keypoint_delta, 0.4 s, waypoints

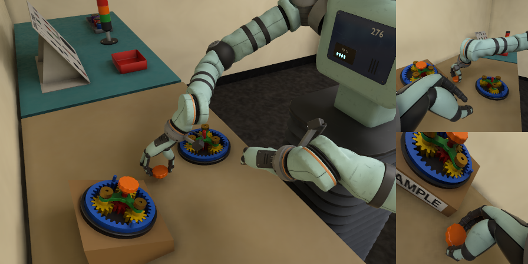R -106 581 610, 0 100 0, -98 0 -18, 37, tips 12 12 105, 18 62 105, 3 61 105. L 130 462 520, 11 73 67, 99 0 -17, 3, tips 12 -28 104, 13 -51 106, 5 -37 62. Base. Camera 620, 0 60 80, 100 0 0

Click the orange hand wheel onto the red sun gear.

R547441558485499497514499503t501515498i500490498m500497499 L500500500505500500496500501t500500500i500500500m500500500 B500500500
